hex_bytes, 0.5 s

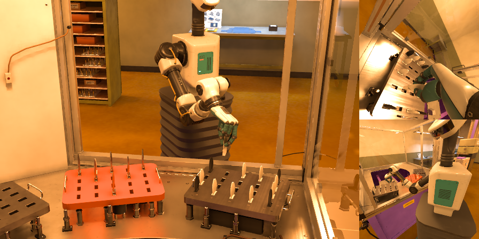R 174 653 1504, -13 95 -27, 83 -4 -56, 2, tips 14 37 124, 24 52 126, 7 54 125, -10 43 56, -22 42 51. Base. Camera 879, 0 35 94, 100 0 0

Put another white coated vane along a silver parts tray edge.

8F5802ABD800800800FFF80280C7F8800800800800800800800800800800800800800800800
